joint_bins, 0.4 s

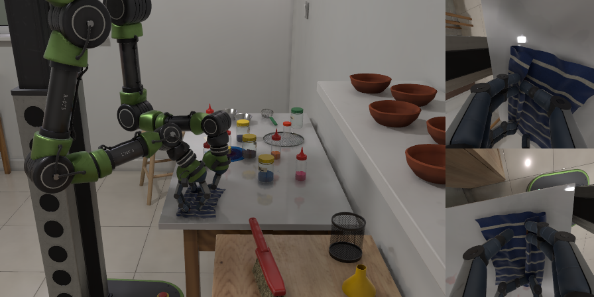R joints -40 -25 123 -28 -69 -134, 316 -82 29, -1 0 -100, -100 4 1, 19, tips 0 -19 146, 12 17 147, -12 17 147. L joints -28 -6 107 1 -94 -153, 314 49 25, -56 -4 -82, 83 -6 -56, 0, tips 0 9 143, 12 -8 145, -12 -8 145. Torso joints 618. Base. Camera 507 -1347 728, -7 93 -37, 100 7 -1

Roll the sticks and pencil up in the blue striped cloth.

136 137 126 143 112 111 46 128 126 128 128 129 128 128 130 128 117 115 145 110 146 136 21 128 128 127 128 127 129 128 127 128 128 128 128 128
